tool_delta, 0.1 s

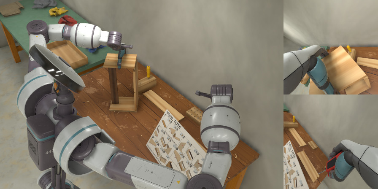R 357 996 991, 0 100 -1, 50 0 87, 34, tips 7 29 151, 32 79 153, 8 88 154. L -153 1086 1588, -6 100 0, -10 -1 -100, 119, tips 21 21 147, 30 -145 143, 6 -144 147. Base. Camera 1500, -1 66 75, 100 1 0

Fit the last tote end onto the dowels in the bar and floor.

R500499499500500500485t514547483i498475489m499480493 L500501505t499486504i500504502m500510502 B500500500
